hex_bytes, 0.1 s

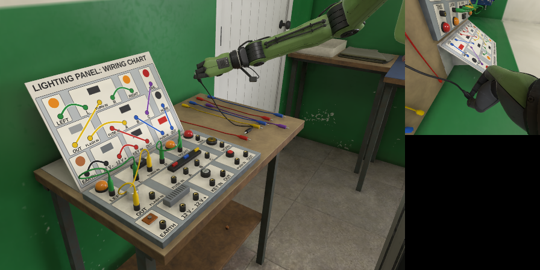R -12 346 1113, -65 45 61, -72 -8 -69, 0, tips 14 37 124, 16 58 124, 7 45 63, -10 44 56. Camera 1332, 0 47 88, 100 -1 0

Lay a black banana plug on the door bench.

82C7EA85E8C183C875FFF800800800800800800800800800800800800
